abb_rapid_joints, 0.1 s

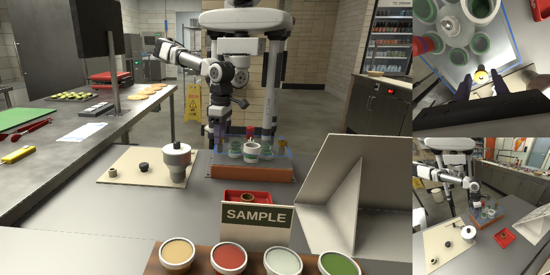R joints 49 109 -92 115 -73 80 155, 673 78 105, 0 0 -100, 100 0 0, 43. Torso joints 640. Base. Camera 1449 339 418, -87 -35 -36, -38 93 1
MoveAbsJ [48.6,109.2,-92.0,115.3,-73.2,80.0,154.9], vmax, fine, tool0;
g_MoveTo 43.3;
Set_torso [639.8];
Set_base [0.0,0.0,0.0];

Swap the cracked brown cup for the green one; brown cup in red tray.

MoveAbsJ [48.7,109.5,-91.5,115.2,-72.7,80.4,154.7], vmax, fine, tool0;
Set_base [0.1,0.0,0.0];
